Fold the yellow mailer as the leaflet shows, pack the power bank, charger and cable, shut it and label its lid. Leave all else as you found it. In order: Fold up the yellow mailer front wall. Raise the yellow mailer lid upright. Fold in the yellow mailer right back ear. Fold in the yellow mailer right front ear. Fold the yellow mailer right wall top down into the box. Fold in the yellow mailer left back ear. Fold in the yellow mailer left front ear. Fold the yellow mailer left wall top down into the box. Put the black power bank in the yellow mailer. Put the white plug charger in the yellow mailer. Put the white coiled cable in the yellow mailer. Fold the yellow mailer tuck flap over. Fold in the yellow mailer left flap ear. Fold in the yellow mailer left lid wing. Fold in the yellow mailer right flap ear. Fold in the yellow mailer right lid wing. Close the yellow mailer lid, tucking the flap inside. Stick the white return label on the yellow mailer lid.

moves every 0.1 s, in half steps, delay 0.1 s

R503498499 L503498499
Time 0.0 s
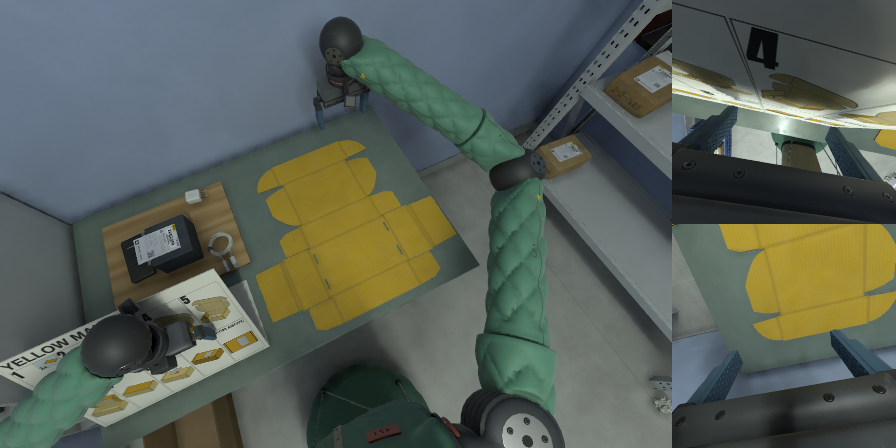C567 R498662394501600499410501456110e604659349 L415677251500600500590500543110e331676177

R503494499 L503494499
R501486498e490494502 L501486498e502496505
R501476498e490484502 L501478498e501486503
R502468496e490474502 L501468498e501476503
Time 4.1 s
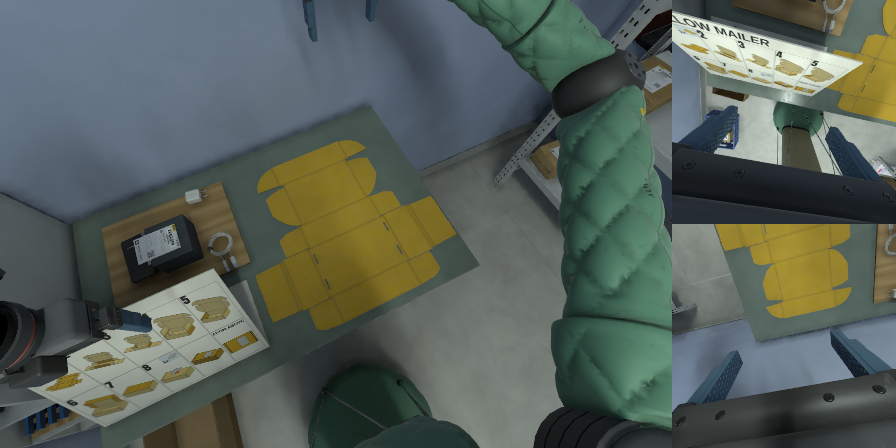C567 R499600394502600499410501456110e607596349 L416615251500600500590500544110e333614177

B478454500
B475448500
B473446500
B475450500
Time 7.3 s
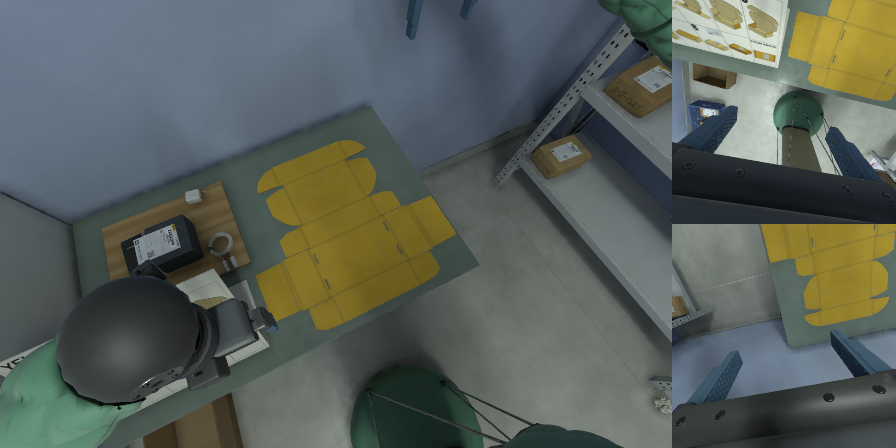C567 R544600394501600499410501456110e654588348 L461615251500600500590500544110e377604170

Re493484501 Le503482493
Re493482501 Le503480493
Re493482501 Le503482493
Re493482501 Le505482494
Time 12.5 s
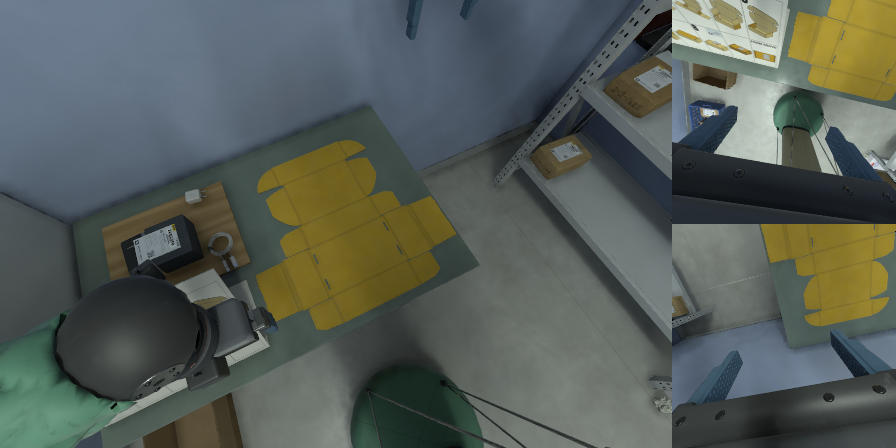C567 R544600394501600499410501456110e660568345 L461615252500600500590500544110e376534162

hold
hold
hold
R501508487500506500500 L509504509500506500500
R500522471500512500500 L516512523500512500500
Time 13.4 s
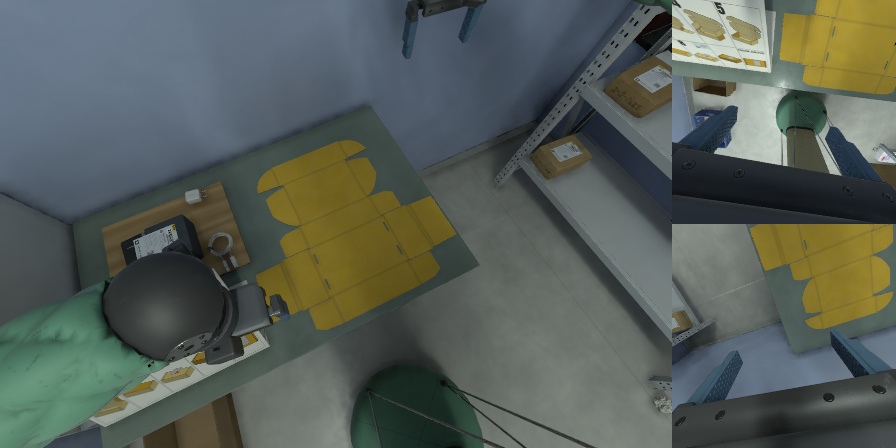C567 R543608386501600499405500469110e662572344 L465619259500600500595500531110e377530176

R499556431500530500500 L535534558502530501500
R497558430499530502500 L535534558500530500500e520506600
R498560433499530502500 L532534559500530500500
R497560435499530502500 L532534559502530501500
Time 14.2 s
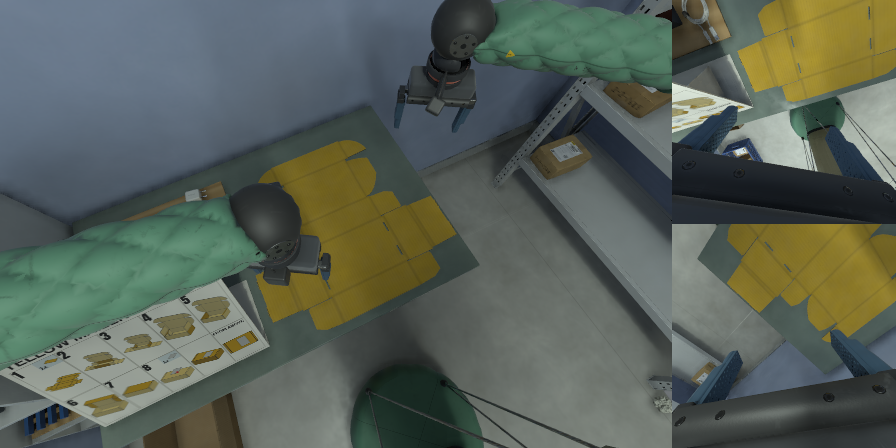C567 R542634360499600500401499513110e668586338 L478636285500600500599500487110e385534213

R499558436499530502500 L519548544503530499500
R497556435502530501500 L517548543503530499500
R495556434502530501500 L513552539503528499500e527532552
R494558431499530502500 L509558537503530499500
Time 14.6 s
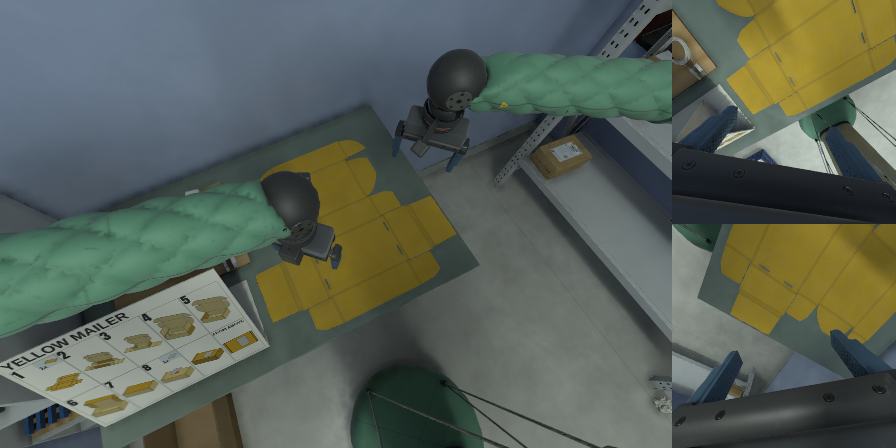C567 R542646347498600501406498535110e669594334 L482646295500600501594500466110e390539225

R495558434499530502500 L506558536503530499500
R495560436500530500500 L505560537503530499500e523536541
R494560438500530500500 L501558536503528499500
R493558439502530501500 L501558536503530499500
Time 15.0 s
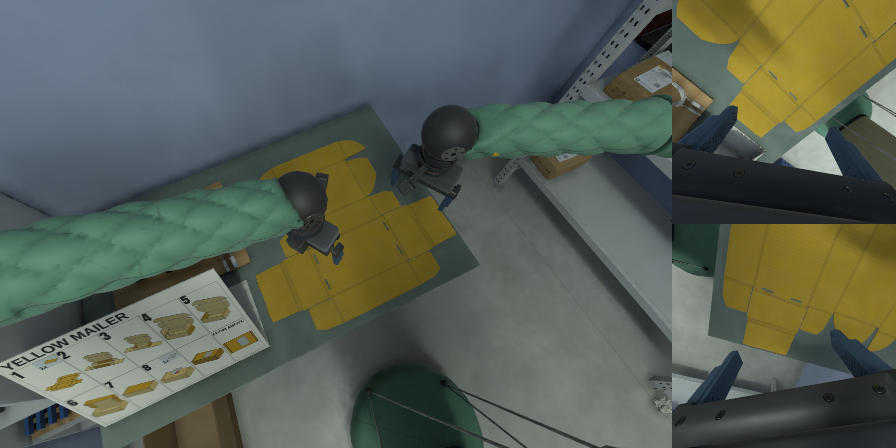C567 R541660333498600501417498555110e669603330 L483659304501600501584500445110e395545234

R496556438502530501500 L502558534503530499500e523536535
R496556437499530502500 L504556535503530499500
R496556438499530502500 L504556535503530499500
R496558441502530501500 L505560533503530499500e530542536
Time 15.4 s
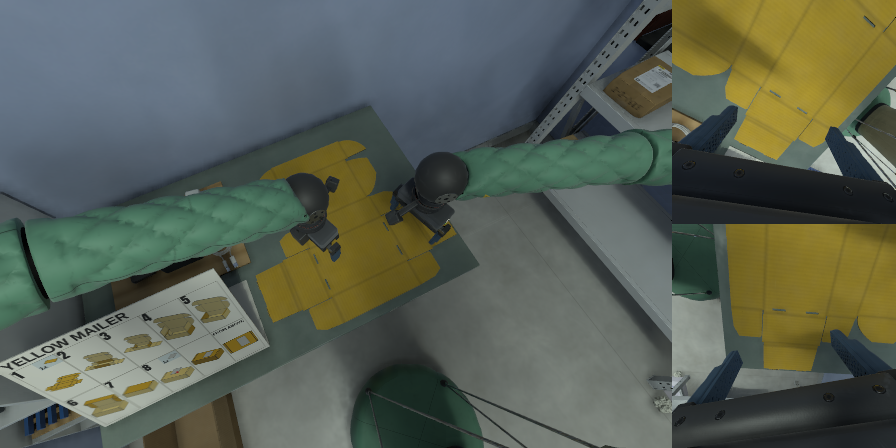C567 R540673321497600502431497573110e668613326 L484672312503600502570500428110e400552241

R496562443502530501500 L503562532503528497500
R495566445500530500500 L504564530503528499500
R497568454500522500500 L502564525503526499500e532544530
R500572462502516501500 L504566520503522499500
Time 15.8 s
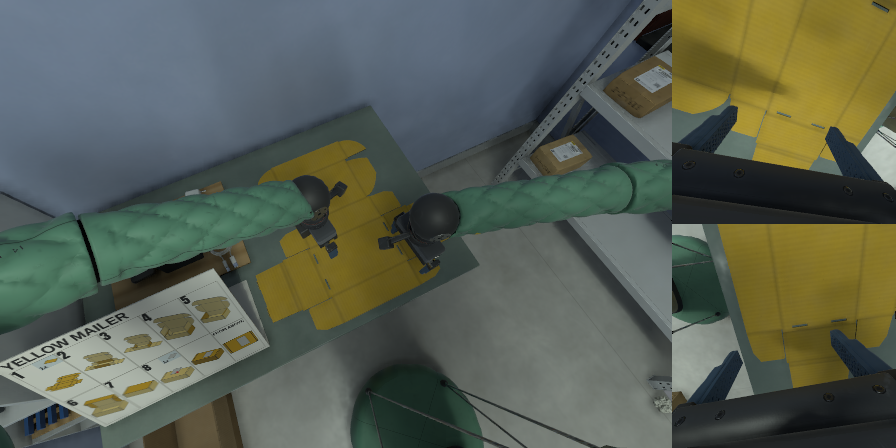C567 R539686309497600503450496586110e666624319 L485686320504600502552500415110e405561247

R499570473 L500566513
R499564484500502500500 L499562506
R499552488 L498552504500500500500e522542515
R501538494 L497538501
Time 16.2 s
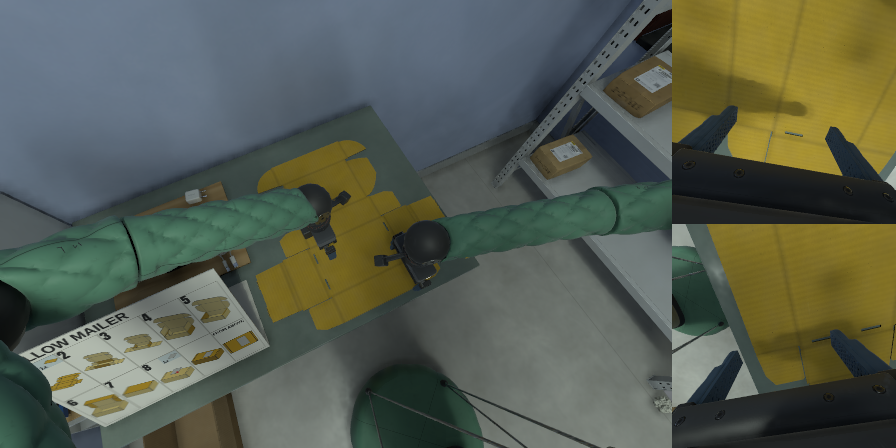C567 R539702304497600503456496590110e665631313 L485701324505600503544500410110e410570251

R500520496 L498520499
L499504497
hold
hold
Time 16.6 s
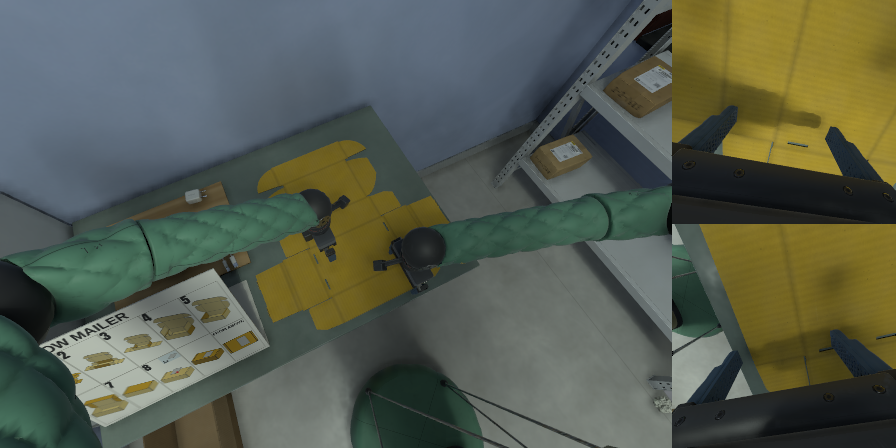C567 R539707303497600503456496590110e665633312 L485706324505600502543500410110e412573252

hold
hold
R499496497 L499496497
L500494496
R500496496
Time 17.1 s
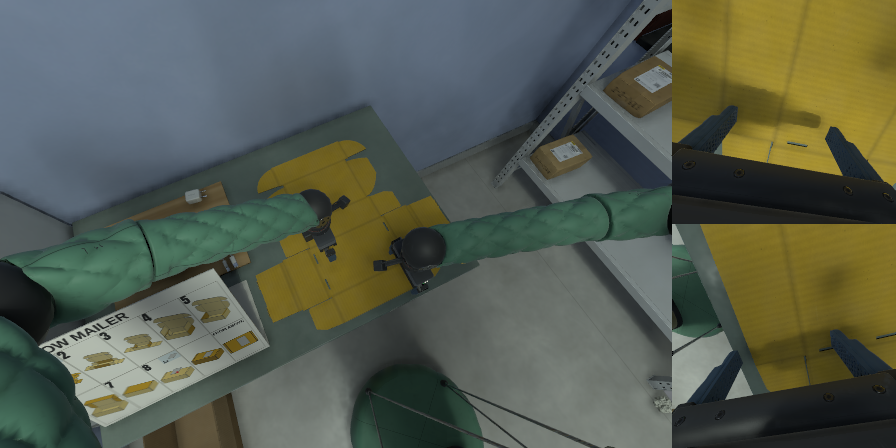C567 R539707303497600503456496590110e665633312 L485706324505600502544500410110e412573252

hold
hold
hold
R501502498 L499504497
R501508498 L498510499
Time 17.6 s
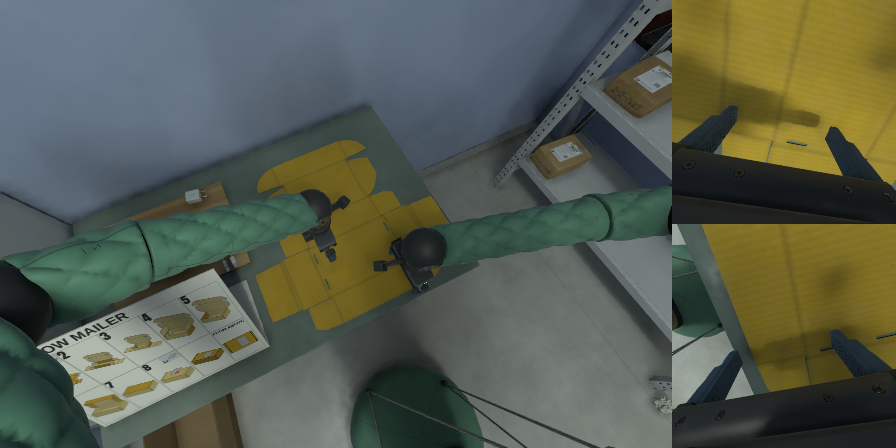C567 R539707303497600503456496590110e665633312 L485706324505600503544500410110e412573252

R499514497 L496518498
R497516497 L495522497
R497516497 L495520496
R499512497501500503500 L497516497
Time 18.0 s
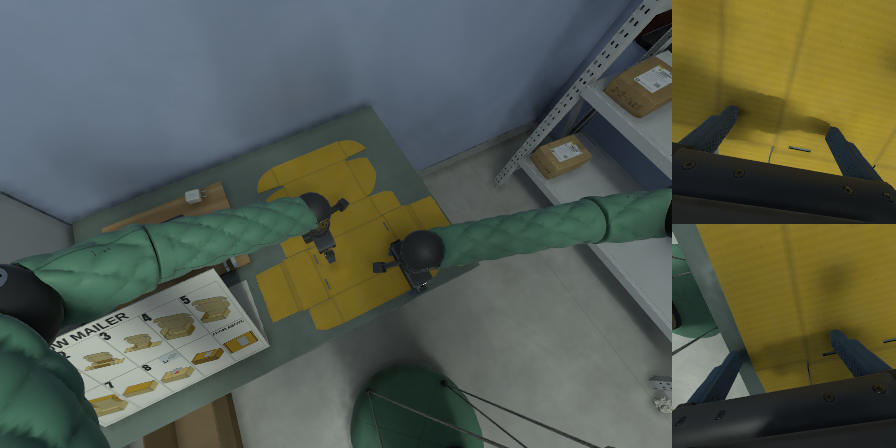C567 R539711303498600503456496590110e664634311 L484711324505600502544500410110e412575252

R499508497 L498512499
R501504498 L501508498e511510510
R498502499 L501510498
R500502500
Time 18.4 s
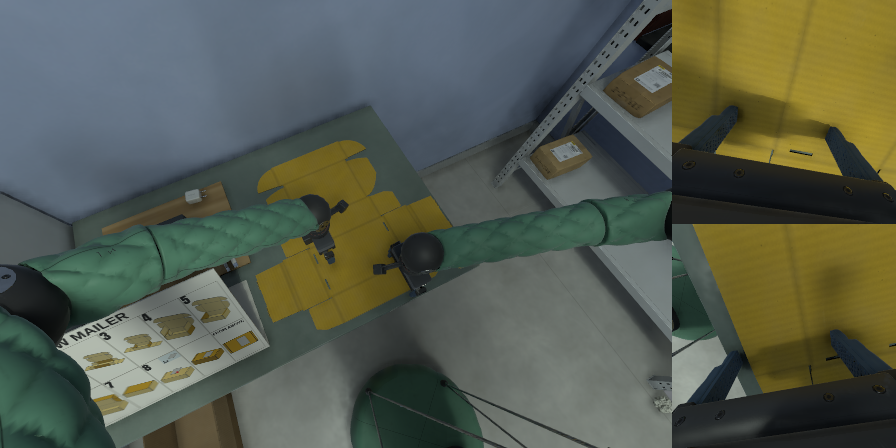C567 R539713302496600503456496590110e665634310 L484712324505600503544500410110e413577253

L501512498
hold
hold
R498500499503500499497
hold
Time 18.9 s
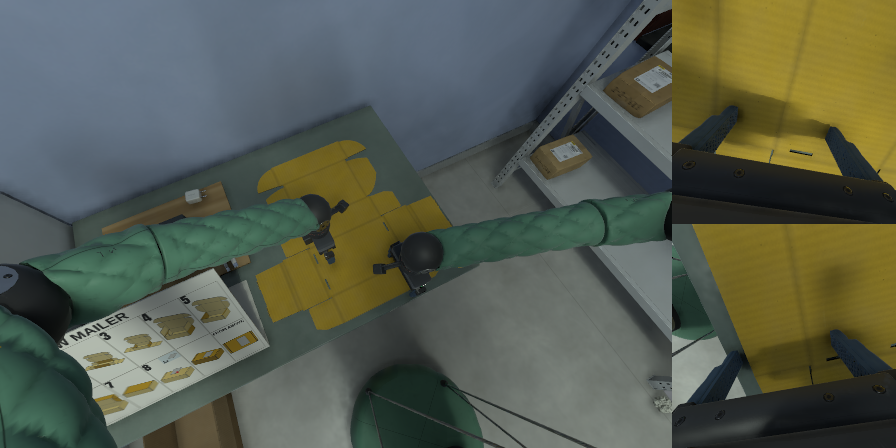C567 R539713302497600503456496590110e664635311 L484712324505600502544500410110e413577253

hold
R500500500501500503496
hold
R500500500502502501497
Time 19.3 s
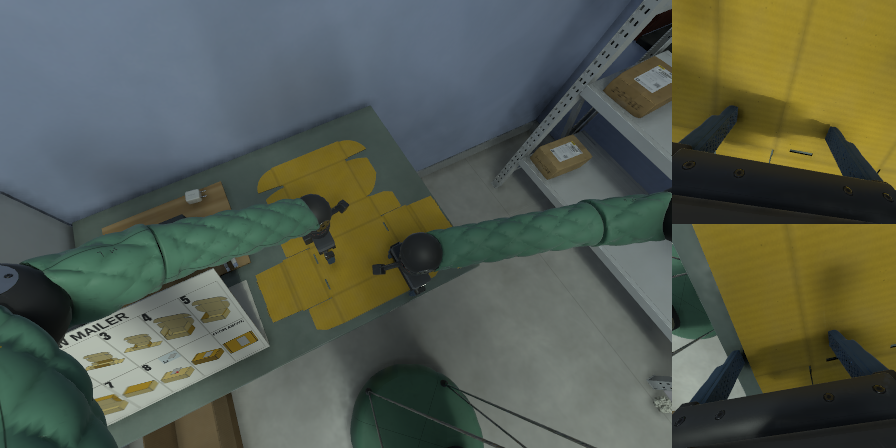C567 R539713302497600503456496590106e664635311 L484712324504600502544500410110e414577253

hold
R498500499502500501497
hold
R498500499502500501497
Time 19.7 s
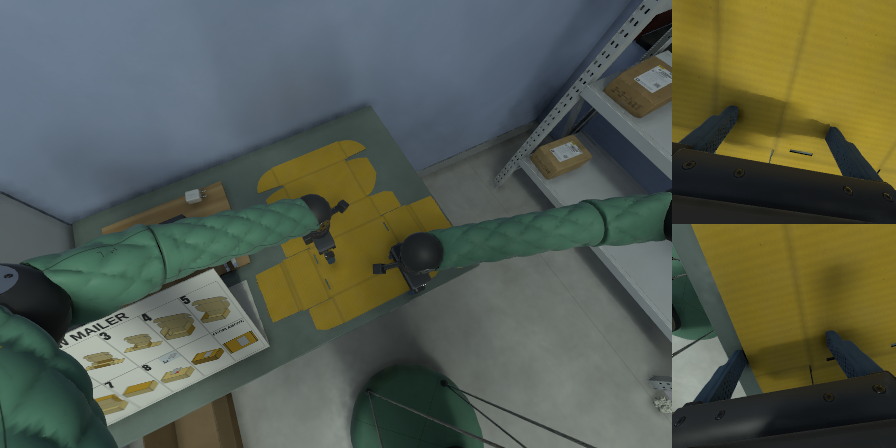C567 R539713302497600503456496590100e664635311 L484712324504600502544500410110e414577253

hold
R500500500502500501497
hold
R500500500502500501497
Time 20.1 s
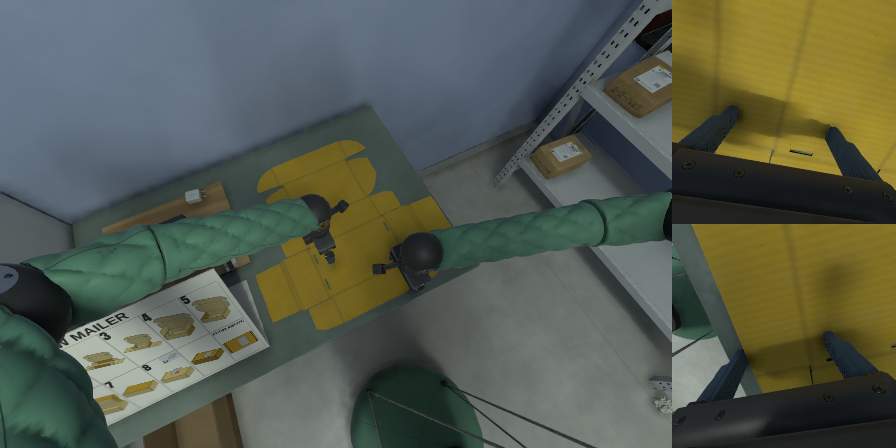C567 R539713302497600502456496590095e664635311 L484712324504600502544500410110e414577253

hold
R499498502502500501497
hold
R497498503
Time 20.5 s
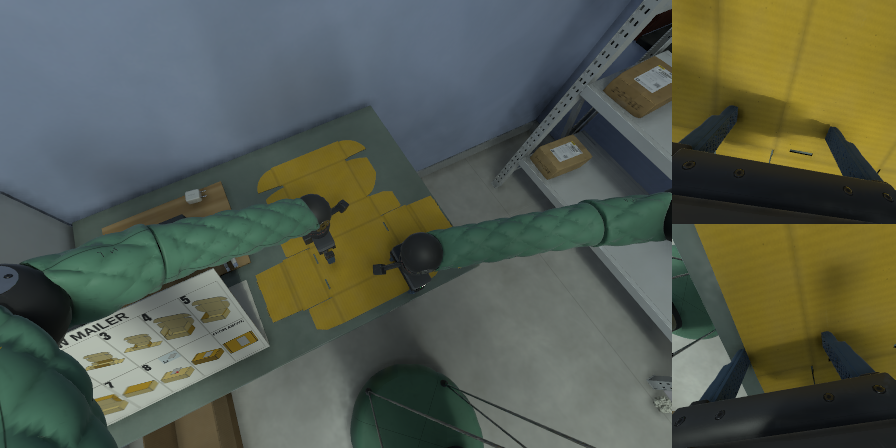C567 R539713302497600502456497590090e664635311 L484712324504600502544500410110e414577253

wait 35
R497496503
R498492504
R499488502
R497484501502500501497
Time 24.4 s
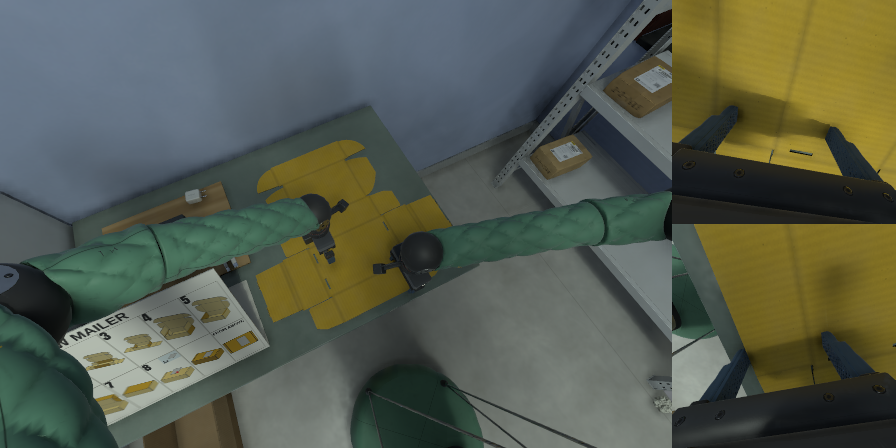C567 R539712302497600502456497590090e664635311 L484712324504600502544500410110e413577253

R497482501502500501496
R497478503502500501509
R499478502500500500497
R497476503
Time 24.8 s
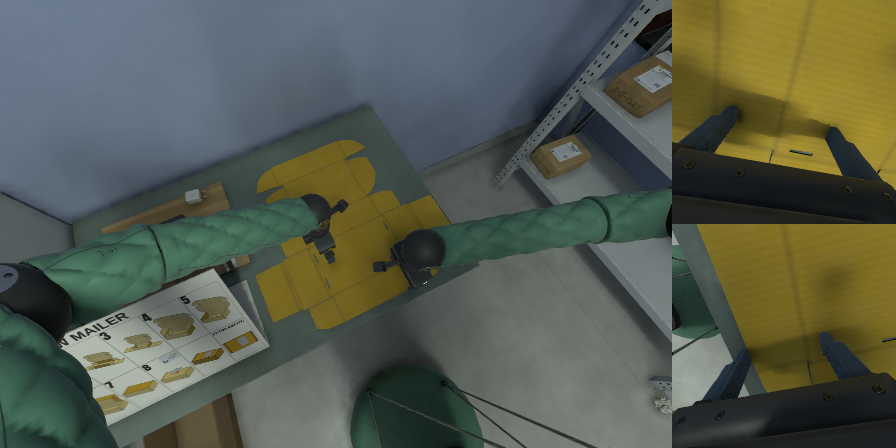C567 R539709303497600503456496590089e665634312 L484712324504600502544500410110e413577253

R497476503500500500497
R496478505500500500497
R496480505
R495480506500500500497
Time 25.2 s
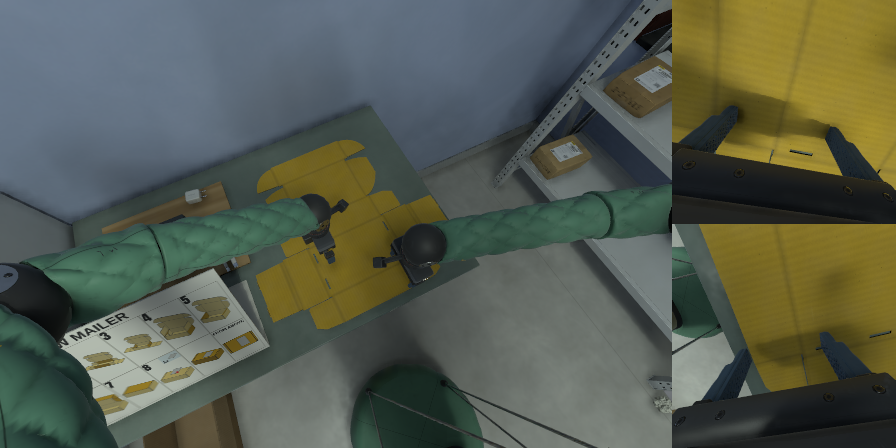C567 R538704304497600503456496590082e665632313 L484712324504600502544500410110e413577253

R494480508500500500497
R493480510
R493480510
R495482511500500500497
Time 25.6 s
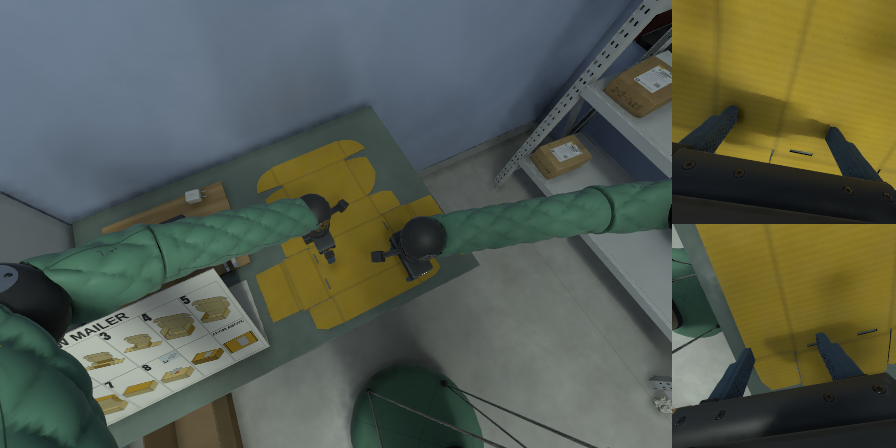C567 R537701307497600503456496590077e664631314 L484712324504600502544500410110e413577253

R496484509
R494488508501500498497
R495490506
R496492505502500501497
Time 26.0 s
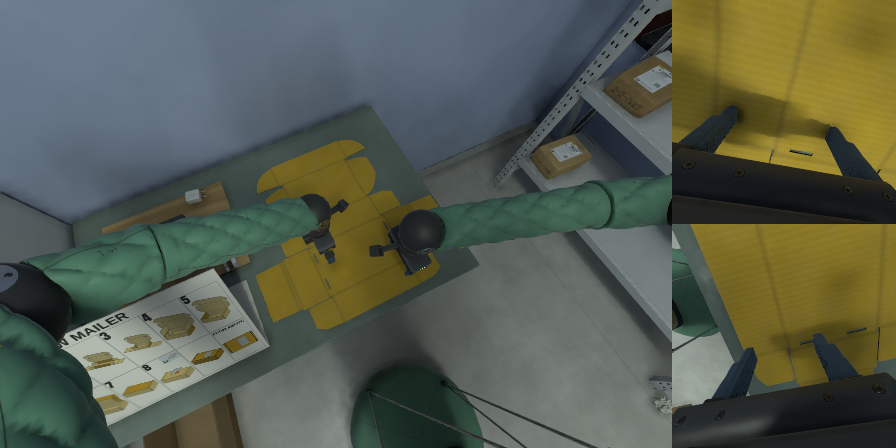C567 R536698309497600503456496590071e663630316 L484712324504600502544500410110e413577253

hold
R498496499500500500497
hold
R499498497500500500497
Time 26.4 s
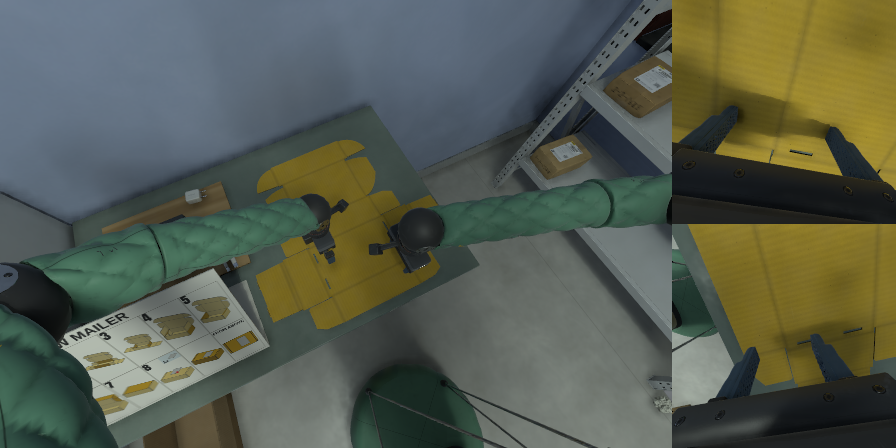C567 R536697310497600503456496590065e663629316 L484712324504600502544500410110e413577253

hold
R501498498500500500497
hold
R498498499500500500497
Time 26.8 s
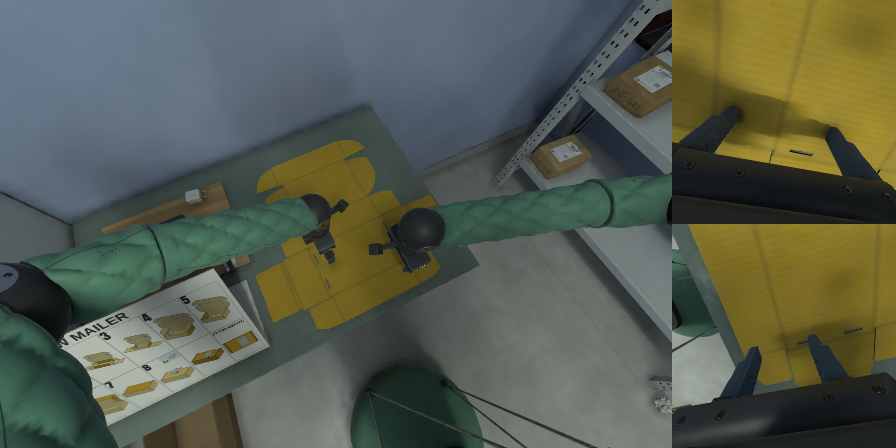C567 R536697310497600503456496590059e663629316 L484712324504600502544500410110e413577253

hold
R499498497500500500497
hold
R501498498500500500497
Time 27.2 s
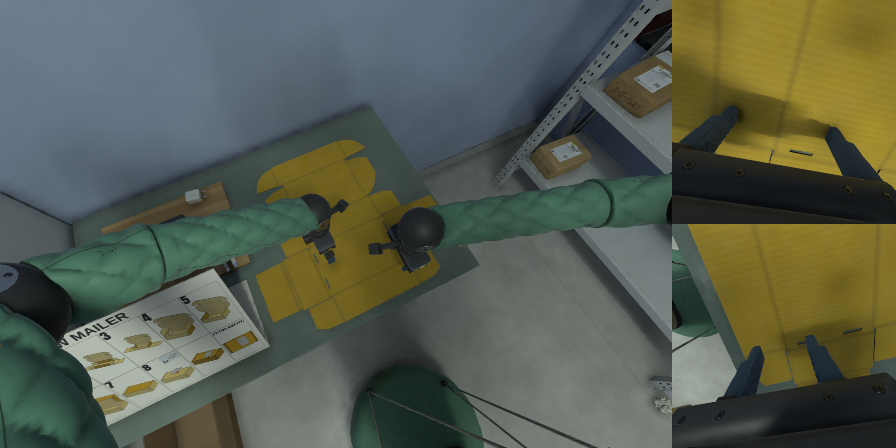C567 R536697310497600503456496590053e663629316 L484712324504600502544500410110e413577253

hold
R499498497500500500497
hold
R499498497501500498497
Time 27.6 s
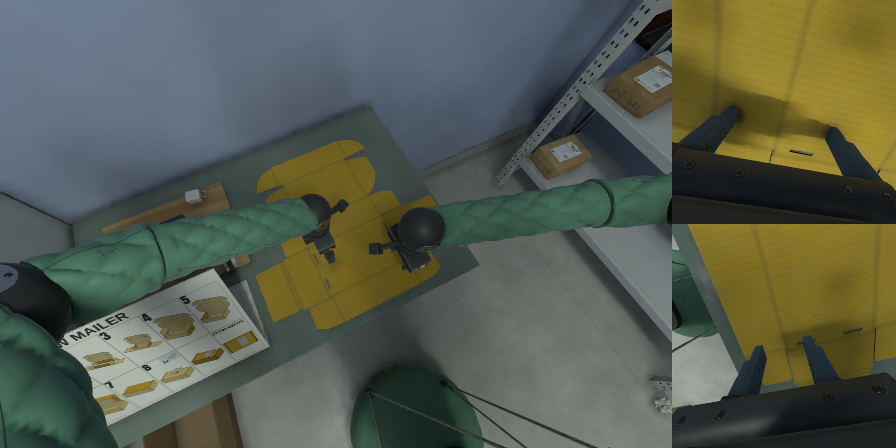C567 R536697310496600503456496590047e663629316 L484712324504600502544500410110e413577253

hold
R498498499500500500497
hold
R501498498500500500497
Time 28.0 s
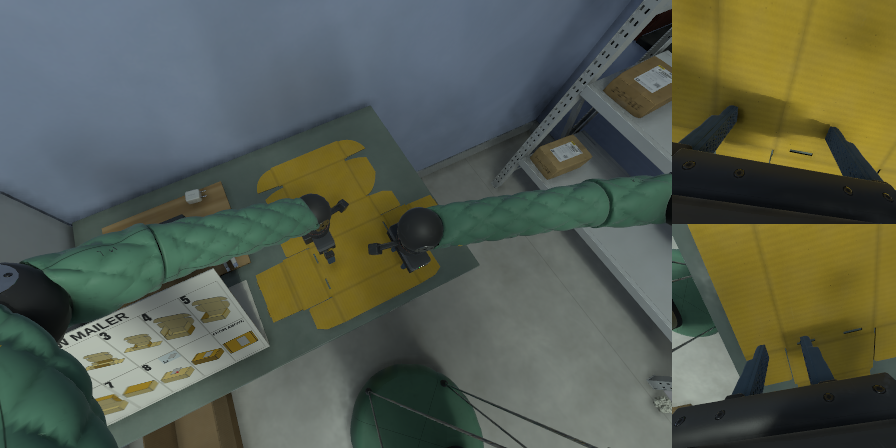C567 R536697310497600503456496590041e662629316 L484712324504600502544500410110e413577253

hold
R499498497502500501497
hold
R499498497500500500497
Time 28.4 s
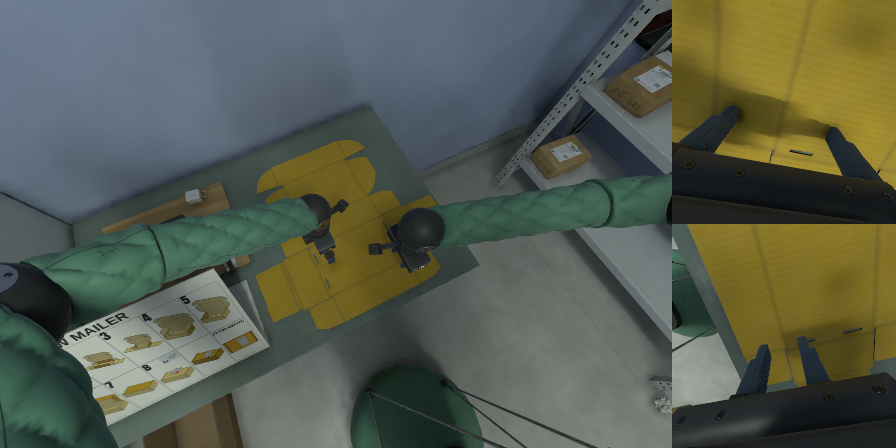C567 R536698310497600503456495590035e663629316 L484712324504600502544500410110e413577253

hold
R501496498500500500497
hold
R499498497500500500497
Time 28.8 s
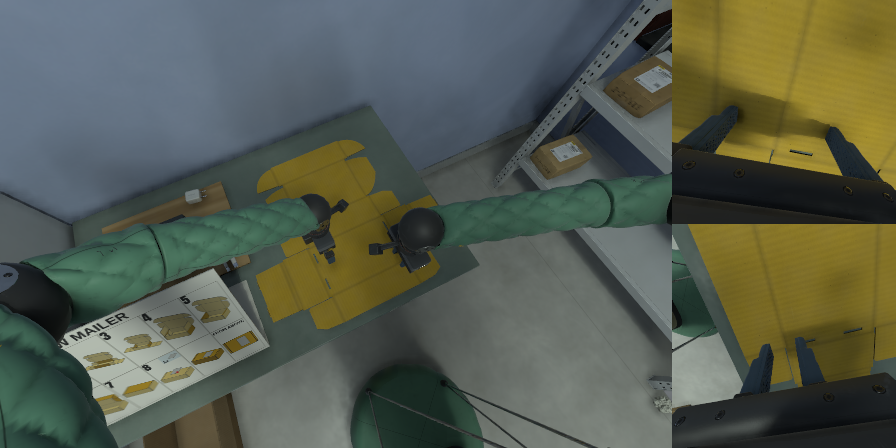C567 R536697310497600503456496590029e663629316 L484712324504600502544500410110e413577253

hold
R498498499500500500497
hold
R501498498500500500497
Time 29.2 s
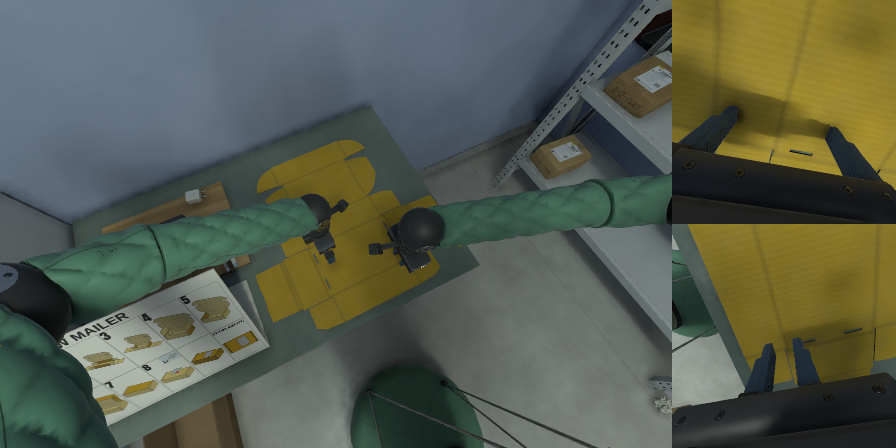C567 R536697310496600503456496590023e663629316 L484712324504600502544500410110e413577253

hold
R499498497501500498497
hold
R499498497500500500497
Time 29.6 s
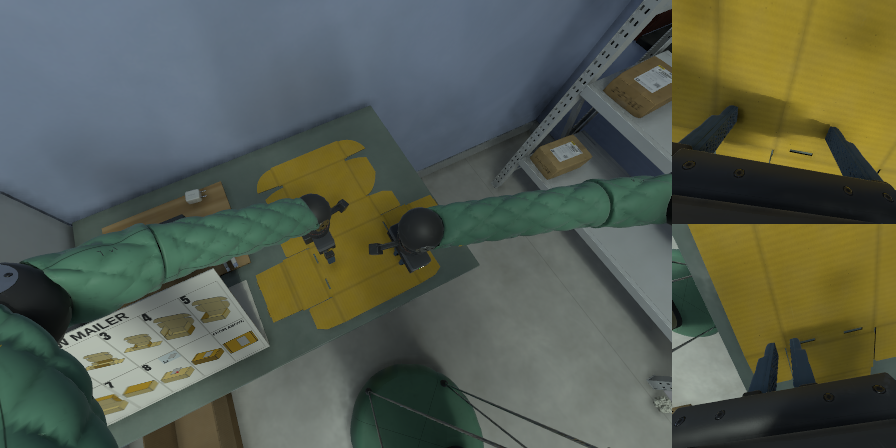C567 R536697310497600503456496590017e663629316 L484712324504600502544500410110e413577253

hold
R501498498500500500497
hold
R498496499500500500497
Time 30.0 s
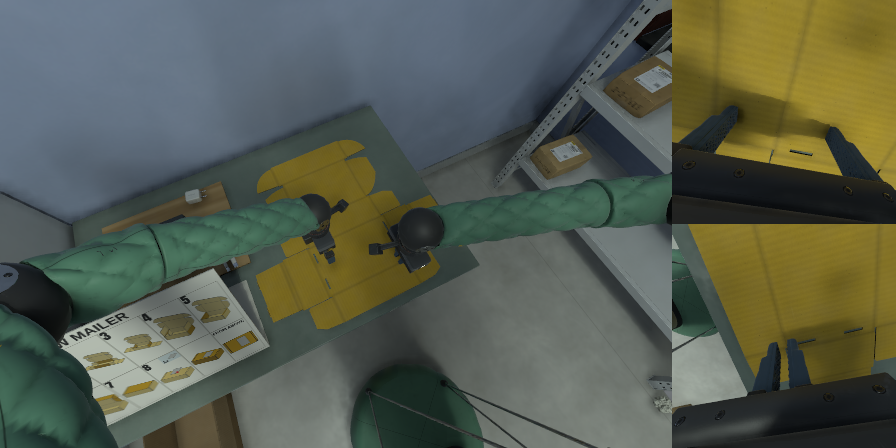C567 R536698310497600503456496590011e663629316 L484712324504600502544500410110e413577253

hold
R499498497500500500497
R498500504500500500508 L503508495
R494500517 L501502494
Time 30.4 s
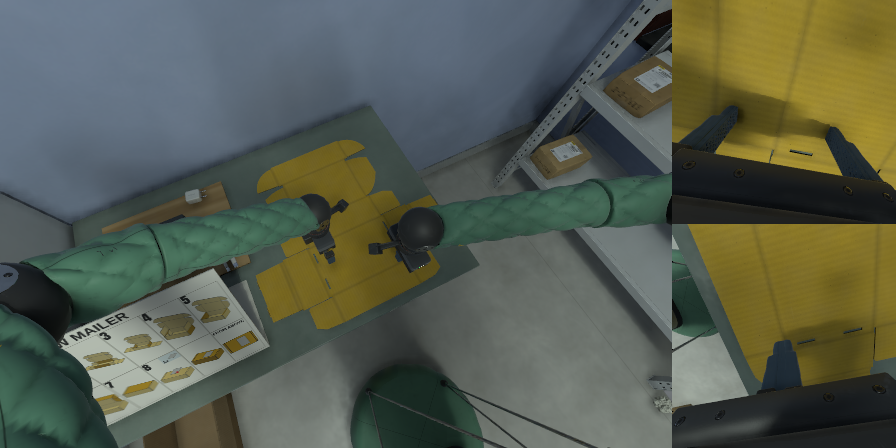C567 R536697310497600503456496590000e662629316 L484712324504600502544500410110e413577253

R488500534498500499534 L501492489
R484500550 L498480486
R479502559498500499532 L497470483
R475506563496500498500 L498466481
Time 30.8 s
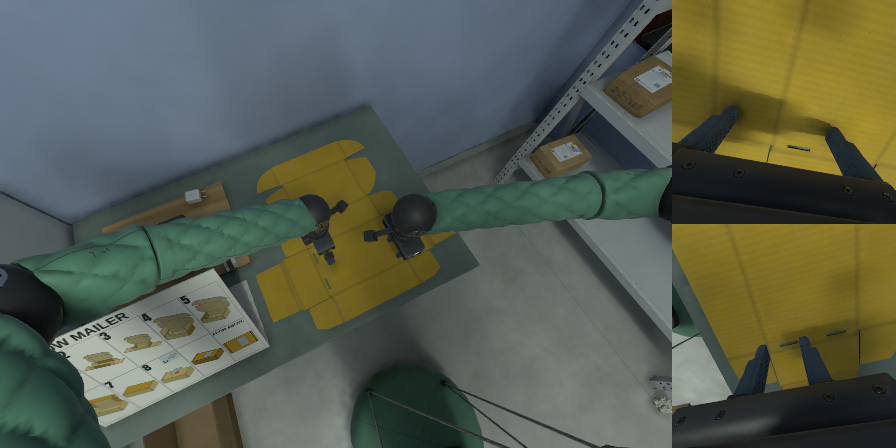C567 R533698319497600501456498590048e660628318 L483710323505600503544500410110e412576252

R471510566496500498528 L499466478
R471516563 L503468475e492482494
R471522563500500500513 L505472469502500501495
R474528556 L511476461505500503500
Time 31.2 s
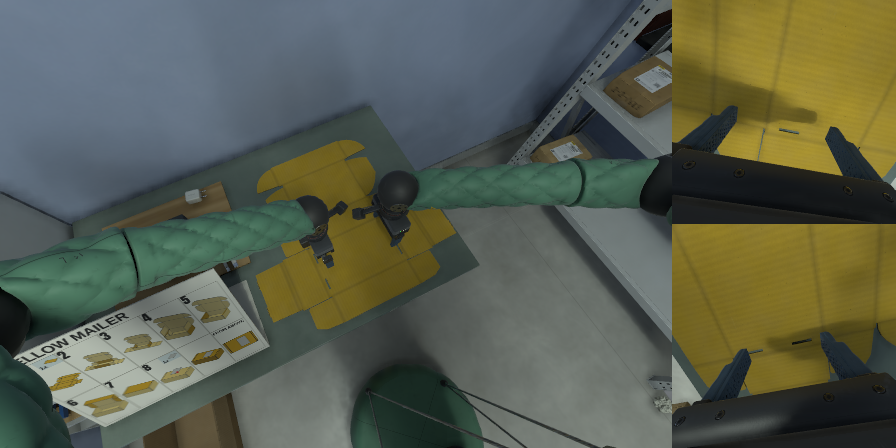C567 R527702333498600499456500590097e654627321 L484703318505600503544500410110e408571249

R475532548500500500510 L517482455506500505490
R477530545 L521482450507500508500
R480526533 L522486448507500508495
R488522521 L523488447506500505500e489522482
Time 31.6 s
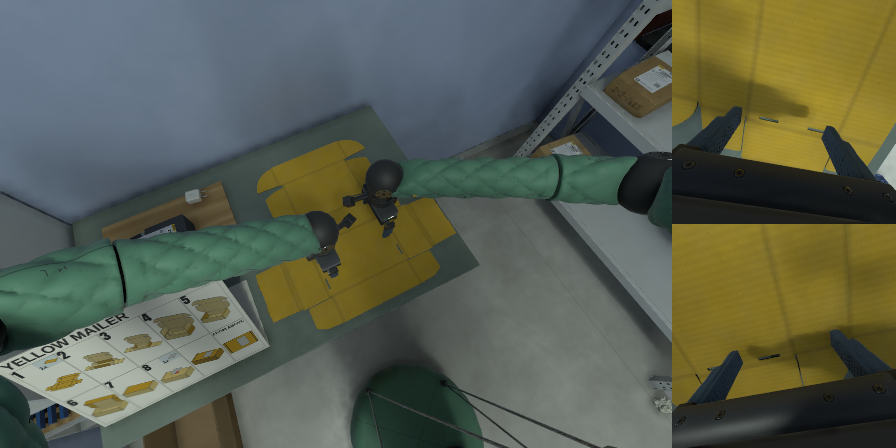C567 R521709344499600498456501590110e646628323 L487700309501600508543507410095e406568246

R494516508 L525490446506500505495e485540471
R498512504 L525490446508500506500
R499510502 L528490445508500506494
R500508500 L532492446508500506500
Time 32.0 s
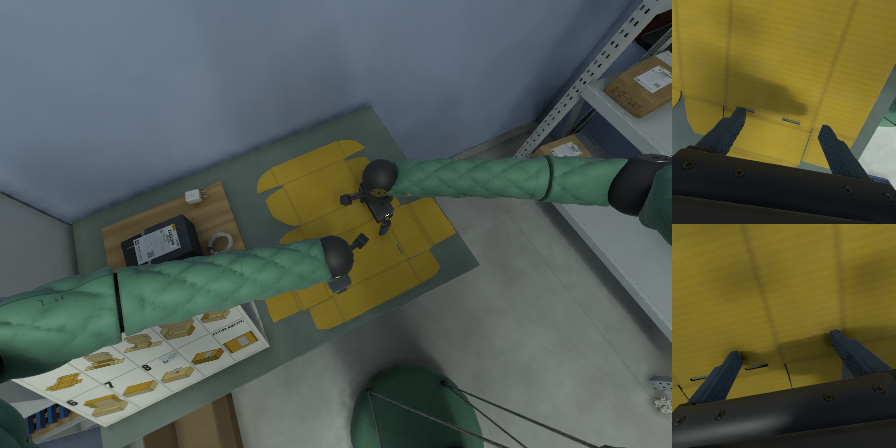C567 R520712346499600499456501590110e643630323 L492697298497599514543514411084e402574241

R504506500 L534494450507500508496
R513506501 L536496455507498508500
R522506504 L540498461508498506496e518524513
R533506504 L546498468511500505500
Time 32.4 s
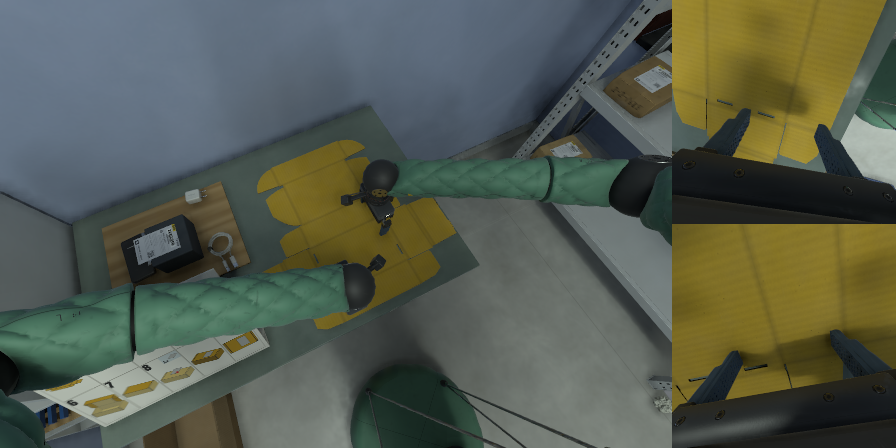C567 R521713346498600499456500590110e643630322 L500697288491598519543521412076e403578240

R543506502 L551498475513500506497
R547506502 L557500476515500507500
R551506504 L557500482514500509497
R549506503 L559502481514500509500e545538536
